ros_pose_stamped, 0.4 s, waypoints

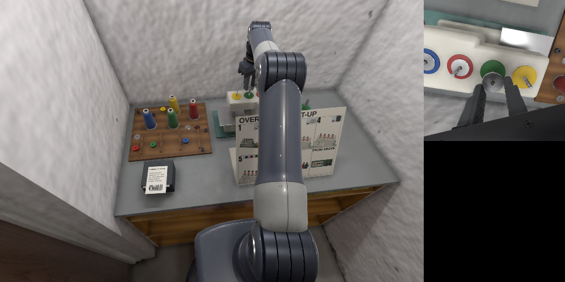R 704 -107 237, 0 0 -100, -44 90 0, 29. Base. Head -7 54. Camera 15 144 818, 58 -7 -81, -13 -99 0
pose: {position: {x: 0.7037, y: -0.1067, z: 0.2370}, orientation: {x: -0.224, y: 0.975, z: 0.001, w: 0.001}}
gripper: {position: 0.0286}
base: {forward: 0.0000, left: 0.0000, turn_left: 0.000}
head: {pan: -0.127, tilt: 0.942}

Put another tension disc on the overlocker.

pose: {position: {x: 0.7048, y: -0.1067, z: 0.2346}, orientation: {x: -0.224, y: 0.975, z: 0.001, w: 0.001}}
gripper: {position: 0.0015}
head: {pan: -0.126, tilt: 0.941}
